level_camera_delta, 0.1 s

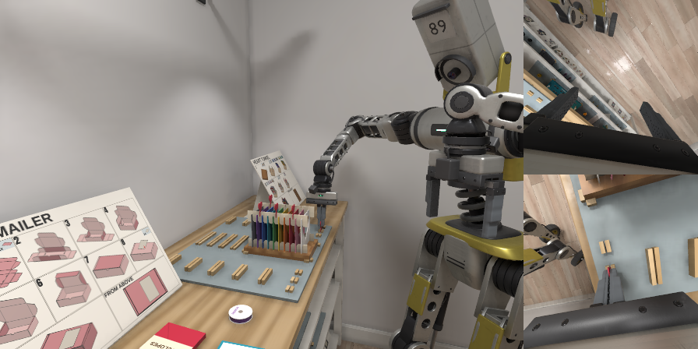R 218 396 1155, -5 99 -13, -94 0 35, 1. L 353 189 554, 0 100 0, 27 0 -96, 110. Base. Camera 441, 0 17 98, 100 2 0

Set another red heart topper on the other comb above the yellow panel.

R500491500500500500499 L500500500 B500500500
